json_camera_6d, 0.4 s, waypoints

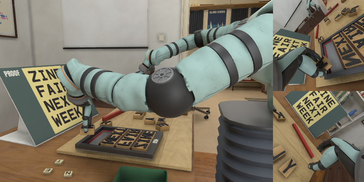R -13 6 1075, 1 99 17, -99 -2 14, 50, tips 13 8 104, 17 71 105, 3 71 105. L -162 116 679, 0 99 17, 11 17 -98, 31, tips 13 -17 104, 18 -61 105, 3 -62 105. Base. Camera 313, 0 -99 -17
{"right": {"position": [-0.013, 0.006, 1.075], "rotation": [-0.144, 0.167, -0.975, -0.989, -0.019, 0.143], "gripper": 0.050, "thumb": [0.013, 0.008, 0.104], "index": [0.017, 0.071, 0.105], "middle": [0.003, 0.071, 0.105]}, "left": {"position": [-0.162, 0.116, 0.679], "rotation": [0.994, -0.017, 0.107, 0.108, 0.170, -0.980], "gripper": 0.031, "thumb": [0.013, -0.017, 0.104], "index": [0.018, -0.061, 0.105], "middle": [0.003, -0.062, 0.105]}, "base": [0.000, 0.000, 0.000]}

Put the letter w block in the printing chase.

{"right": {"position": [-0.013, 0.006, 1.076], "rotation": [-0.144, 0.167, -0.975, -0.989, -0.019, 0.143], "gripper": 0.051, "thumb": [0.013, 0.008, 0.104], "index": [0.017, 0.071, 0.105], "middle": [0.003, 0.071, 0.105]}, "left": {"position": [-0.143, 0.125, 0.680], "rotation": [0.983, 0.036, -0.182, -0.185, 0.168, -0.968], "gripper": 0.016, "thumb": [0.014, -0.030, 0.101], "index": [0.018, -0.053, 0.103], "middle": [0.003, -0.057, 0.104]}, "base": [0.000, 0.000, 0.000]}
